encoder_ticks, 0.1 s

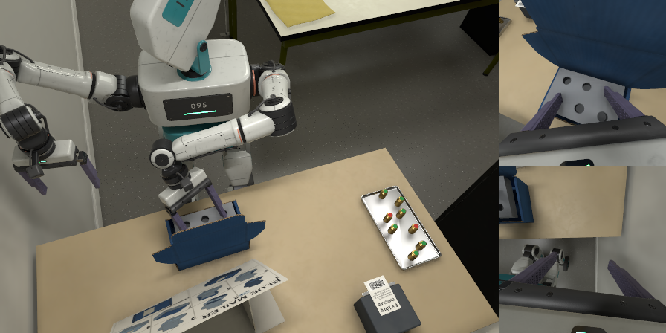R joints -7 123 30 105 -52 99 -151, 354 -366 205, 0 0 -100, 0 -100 0, 128. L joints 117 -5 -102 87 -89 97 -57, 476 -15 98, 43 32 -84, 60 -80 0, 104. Torso joints 206. Base. Camera 913 22 1057, -54 10 -84, 15 99 2
1972,3450,2384,3244,1455,3173,331,128,3377,1994,890,3035,1034,3152,1404,104,206,0,0,2048

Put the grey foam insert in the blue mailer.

1972,3450,2384,3244,1454,3173,331,128,3355,1993,873,3047,1016,3133,1418,100,206,0,0,2048
